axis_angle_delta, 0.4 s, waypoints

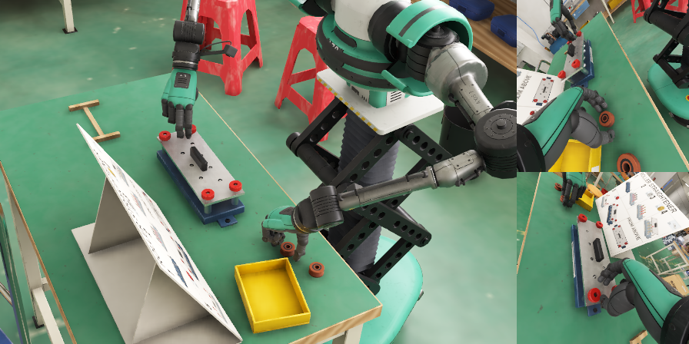R 445 -112 82, 1 0 -100, 57 82 1, 22, tips 4 36 120, 23 72 125, 7 73 125, -10 41 66, -22 39 60. L 396 283 15, 0 0 -100, -20 98 0, 44, tips 16 -17 124, 24 -77 126, 7 -76 125, -10 -41 66, -22 -39 59. Base. Camera 997 1160 1053, -40 -67 -62, -88 48 5

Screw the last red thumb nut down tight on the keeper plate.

right position: -1.0 -0.5 -0.5; rotation: -0.13 0.98 -0.15 0.8; gripper: 4.1; thumb: 1.2 -1.8 0.4; index: 0.0 0.0 0.0; middle: 0.0 0.0 0.0; ring: 0.0 0.0 0.0; little: 0.0 0.0 -0.1
left position: 0.0 0.0 -0.1; rotation: 0.71 -0.69 0.16 0.3; gripper: 4.5; thumb: -0.1 0.0 0.0; index: -0.1 -0.1 0.0; middle: 0.0 0.0 0.1; ring: 0.0 0.0 -0.1; little: 0.0 0.0 -0.1
base: 0.0 0.0 -0.1
